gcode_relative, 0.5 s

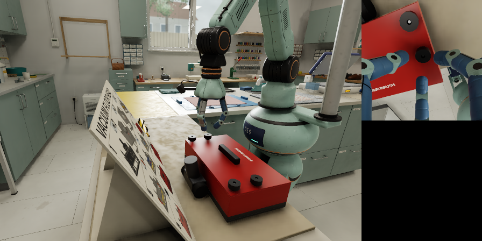R 422 178 139, -1 0 -100, -76 -64 1, 37, tips 0 -27 147, 22 13 147, -22 13 146. Base. Camera 690 705 353, -30 -90 -33, -95 31 2

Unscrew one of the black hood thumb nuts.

G91 G1 X-3.4 Y-1.1 Z-15.5 A0.0 B0.0 C0.0 S40.2
